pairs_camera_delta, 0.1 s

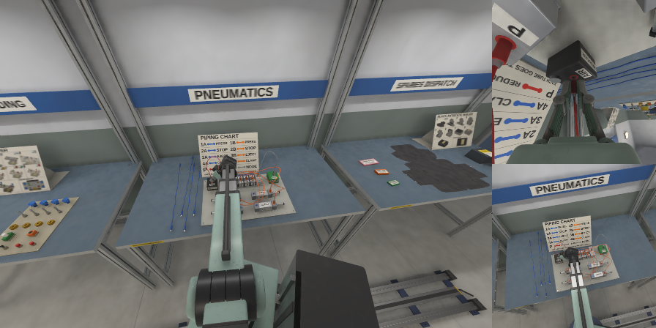R -214 99 1067, -52 46 71, -42 59 -69, 10. Base. Camera 852, 0 -76 -65

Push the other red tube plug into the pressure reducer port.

position x=+0 y=+4 z=+2 rotation rx=-0.3 ry=+0.1 rz=-0.2 grip=-10
